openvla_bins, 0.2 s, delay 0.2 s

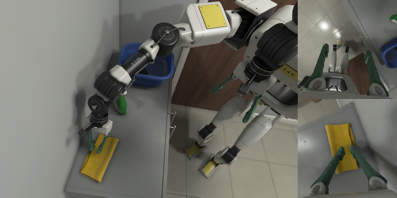R -232 215 815, -23 83 51, -94 -33 11, 18. L 279 16 640, -12 58 80, -62 -68 40, 124. Camera 861, 12 -58 -80

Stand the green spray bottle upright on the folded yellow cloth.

149 117 122 125 131 139 38 128 128 128 128 128 128 255
